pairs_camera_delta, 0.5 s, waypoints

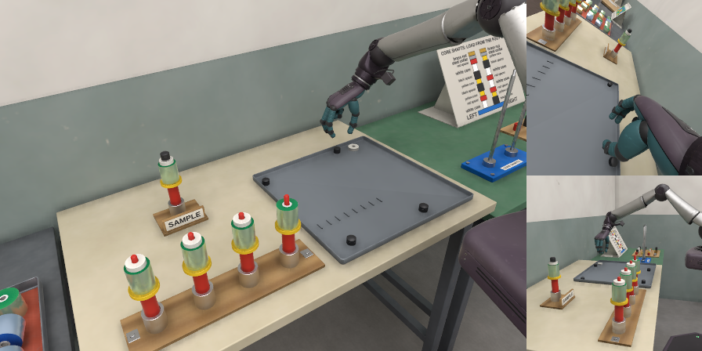R 224 -129 1115, 6 85 52, -98 15 -11, 39, tips 15 20 124, 24 74 125, 7 74 125, -10 40 66, -21 39 59. Base. Camera 628, -7 -84 -53

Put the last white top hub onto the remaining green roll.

position x=+63 y=-19 z=+107 rotation rx=+0.4 ry=-1.7 rz=-0.8 grip=-1 thumb thumb_x=+0 thumb_y=+0 thumb_z=+0 index index_x=+0 index_y=+0 index_z=+0 middle middle_x=+0 middle_y=+0 middle_z=+0 ring ring_x=+0 ring_y=+0 ring_z=+0 little little_x=+0 little_y=+0 little_z=+0
